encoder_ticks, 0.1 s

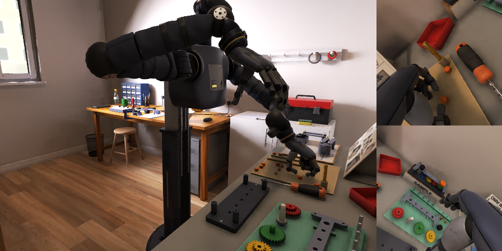R joints 106 89 -86 124 -100 77 -144, 448 -376 314, 0 0 -100, 100 0 0, 96, tips 15 -12 123, 21 106 124, 4 106 125, -13 107 122, -28 104 102. L joints 54 9 -83 92 16 -85 81, 517 -61 19, 4 0 -100, -100 0 -4, 15, tips 17 -26 106, 17 -68 108, 6 -44 74, -10 -40 66, -21 -39 59. Torso joints 728. Base. Camera 646 -942 388, -57 79 -22, 81 59 0
3254,3058,1074,3460,912,2919,415,96,15,-12,123,21,106,124,4,106,125,-13,107,122,-28,104,102,2658,2149,1103,3090,2225,1082,2973,15,17,-26,106,17,-68,108,6,-44,74,-10,-40,66,-21,-39,59,728,0,0,2048

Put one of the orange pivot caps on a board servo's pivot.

3255,3058,1074,3460,912,2919,415,96,15,-12,123,21,106,124,4,106,125,-13,107,122,-28,104,102,2653,2149,1100,3086,2219,1088,2975,15,17,-26,106,17,-69,109,6,-44,74,-10,-40,66,-22,-39,58,728,0,0,2048
